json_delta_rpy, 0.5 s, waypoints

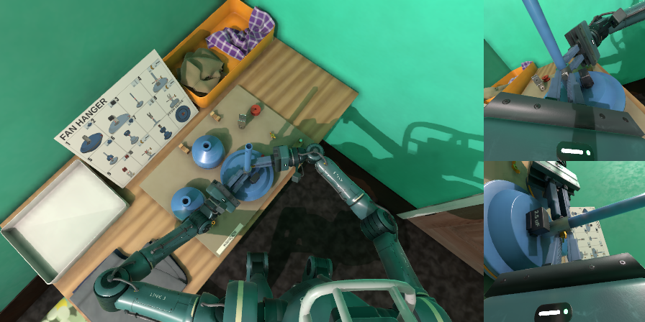R 500 204 117, -22 97 -11, 10 13 99, 12. L 456 239 118, 81 -59 1, -47 -65 -60, 13. Base. Camera 210 221 1059, 30 2 -95, 8 -100 0

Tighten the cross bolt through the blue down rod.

{"right": {"position": {"x": -0.2, "y": -0.9, "z": -0.5}, "rotation": {"roll": 0.0, "pitch": 0.2, "yaw": 0.1}, "grip": 0.00}, "left": {"position": {"x": -0.8, "y": -0.7, "z": -0.6}, "rotation": {"roll": -8.9, "pitch": 6.6, "yaw": -1.0}, "grip": 0.16}, "base": {"forward": -0.1, "left": -0.1, "turn_left": 0.0}}
